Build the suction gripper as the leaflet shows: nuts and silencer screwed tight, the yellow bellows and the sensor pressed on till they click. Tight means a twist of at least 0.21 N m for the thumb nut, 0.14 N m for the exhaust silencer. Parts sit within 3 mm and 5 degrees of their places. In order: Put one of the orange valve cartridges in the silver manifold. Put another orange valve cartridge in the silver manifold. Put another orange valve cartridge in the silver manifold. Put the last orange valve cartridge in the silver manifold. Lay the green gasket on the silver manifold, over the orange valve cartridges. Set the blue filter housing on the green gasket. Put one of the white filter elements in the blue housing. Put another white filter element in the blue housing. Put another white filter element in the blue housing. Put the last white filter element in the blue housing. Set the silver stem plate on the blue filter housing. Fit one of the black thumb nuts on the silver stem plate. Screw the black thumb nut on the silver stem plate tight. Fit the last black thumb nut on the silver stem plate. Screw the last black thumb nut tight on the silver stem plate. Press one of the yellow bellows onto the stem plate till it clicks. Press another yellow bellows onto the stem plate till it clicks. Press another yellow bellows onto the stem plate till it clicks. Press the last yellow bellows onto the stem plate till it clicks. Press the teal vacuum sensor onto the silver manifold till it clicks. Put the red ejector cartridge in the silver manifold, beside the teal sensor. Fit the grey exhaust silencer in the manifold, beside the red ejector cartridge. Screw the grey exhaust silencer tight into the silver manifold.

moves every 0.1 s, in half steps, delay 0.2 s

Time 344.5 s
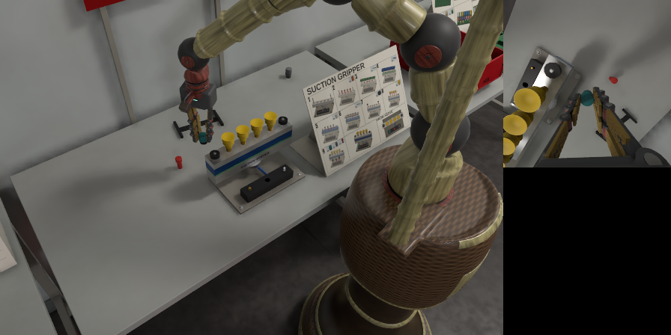C547 R457712486499600501403499526026e542583459

R504472412499454499500
R521488414499450499500
R541502424499448499500
R564512442499450499500
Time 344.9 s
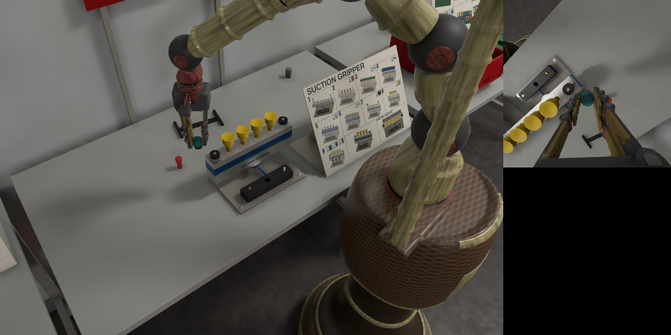C547 R456704469499600500400499495026e546579450

R582516463499454499500
R591526483497460500500
R592540500497466500500
R585560507500474500500
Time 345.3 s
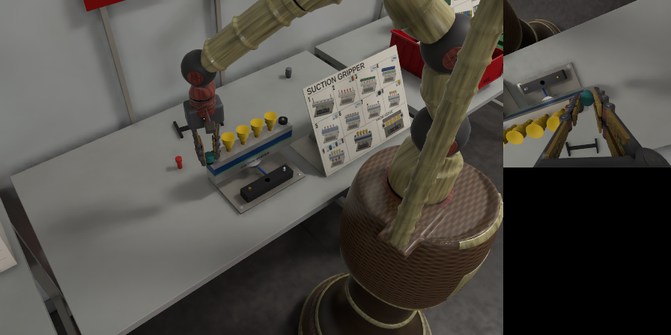C547 R470707458500600500408500462026e555574446

R574576513501480499500
R562580512501484499500
R550574510500488500500
R537558507500492500500
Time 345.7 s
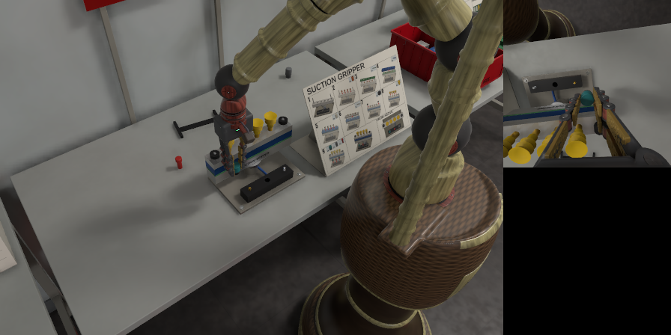C547 R486721460500600500416500446026e556576448

R524540506
R513522504
R507510501
hold
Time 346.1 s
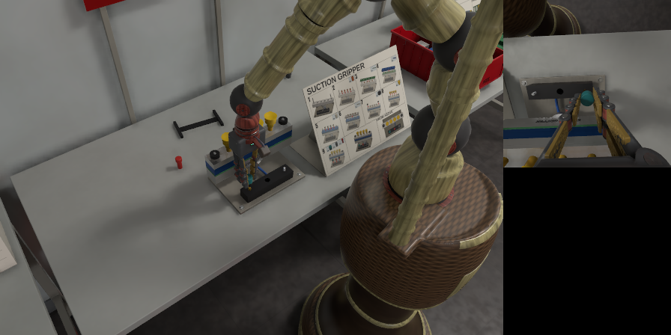C547 R492733461500600499419500442026e553579450

R504498498
hold
hold
hold
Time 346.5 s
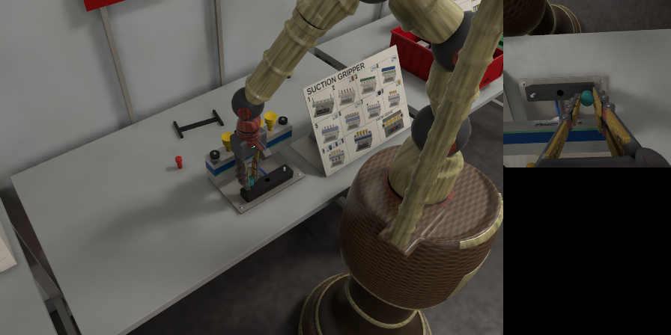C547 R493734461500600500419500442026e553579450

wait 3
R504498501
R503502503501500501500
R504506504
R504508501
R504508501
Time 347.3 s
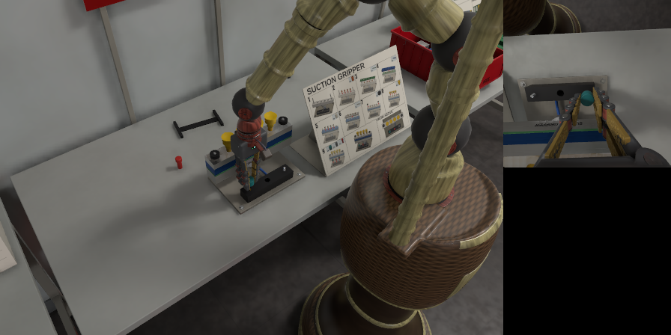C547 R493735462500600500419500442026e553580450

R503508500
R503506500
R503506500
R503508500
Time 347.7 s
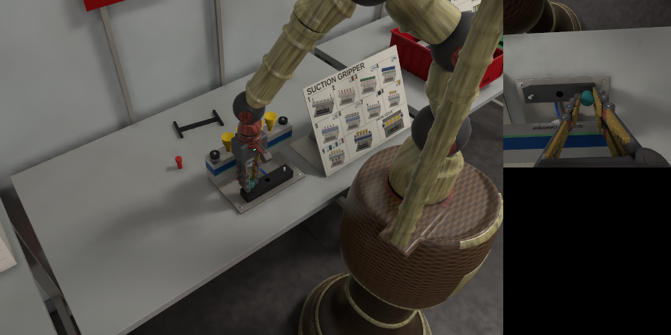C547 R493737462500600500419500442026e551581450

R503510500
R503508500501500501500
R503508500
R503510500
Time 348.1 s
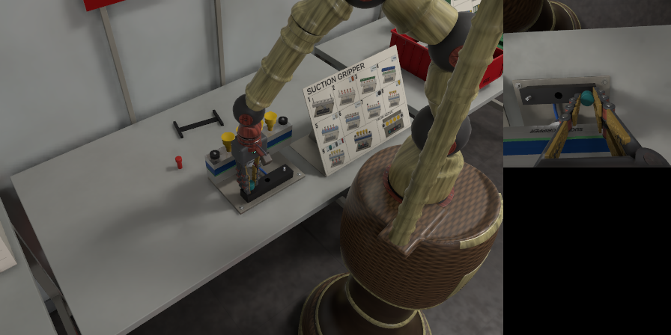C547 R493739462500600500419500442026e550582450

R503514500
R503520500
R503522500
R501498499
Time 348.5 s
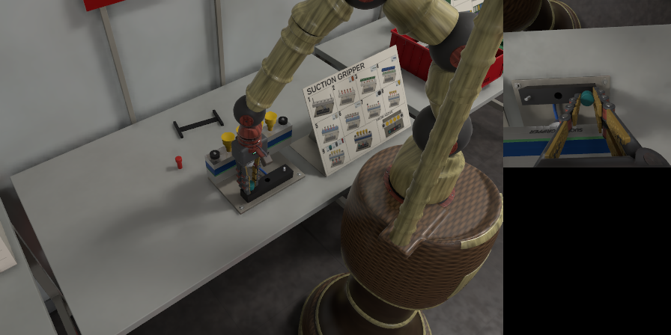C547 R493739462499600501419500442026e549583451

hold
hold
hold
hold
